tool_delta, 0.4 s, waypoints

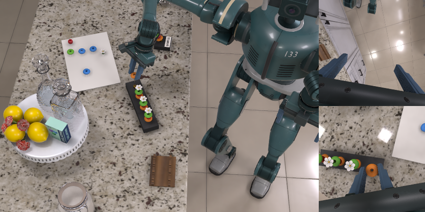R -89 1411 1115, -26 94 -22, -65 0 76, 28. L 410 1173 726, 0 100 0, 84 0 -54, 110. Base. Camera 1526, 0 83 56, 100 0 0

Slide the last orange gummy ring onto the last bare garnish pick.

R499500506500500500492 L500500500
